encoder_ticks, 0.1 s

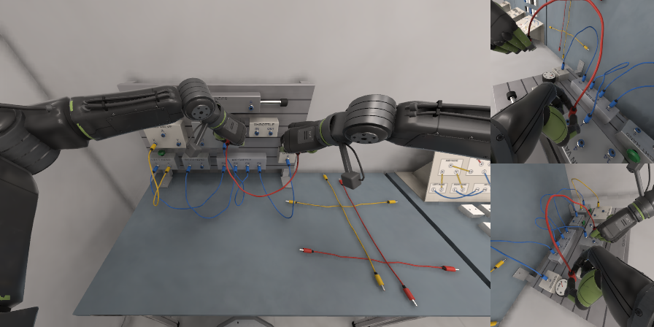R joints 124 53 -110 121 76 -48 -19, 507 -157 1163, 67 -26 -70, 20 97 -16, 3, tips 17 34 106, 18 58 108, 7 45 63, -10 43 56, -22 42 51. L joints 108 30 -95 96 81 -58 -38, 575 57 1150, 68 26 -69, -1 94 35, 3, tips 18 -33 107, 18 -57 107, 7 -45 63, -10 -43 56, -22 -42 51. Torso joints 471. Base. Head 0 40. Camera 109 -1 1449, 76 0 -65, 0 -100 0
3458,2649,794,3421,2917,1499,1829,3,17,34,106,18,58,108,7,45,63,-10,43,56,-22,42,51,3278,2388,962,3140,2974,1383,1611,3,18,-33,107,18,-57,107,7,-45,63,-10,-43,56,-22,-42,51,471,0,0,2048,2048,2504

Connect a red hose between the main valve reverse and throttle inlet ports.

3455,2654,794,3405,2942,1507,1782,0,17,37,105,19,53,105,7,45,63,-11,42,57,-22,42,50,3261,2365,968,3085,2995,1390,1559,0,18,-42,102,20,-50,104,7,-45,63,-10,-43,56,-21,-41,52,471,0,0,2048,2048,2505
